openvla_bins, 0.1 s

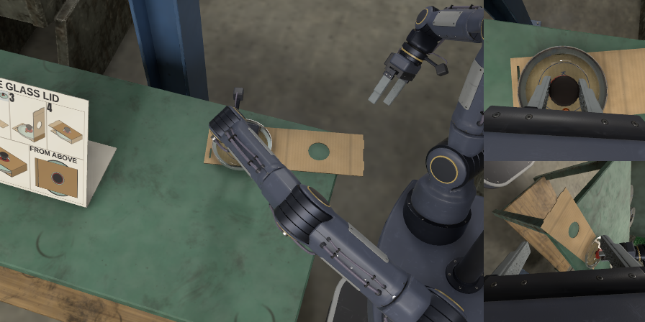R 362 -160 1587, -50 80 34, -52 5 -86, 110. L 1 -71 1625, 15 5 99, 96 22 -16, 41. Camera 1394, -1 -53 -85

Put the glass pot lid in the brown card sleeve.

128 128 128 128 128 128 255 128 129 129 128 128 128 77
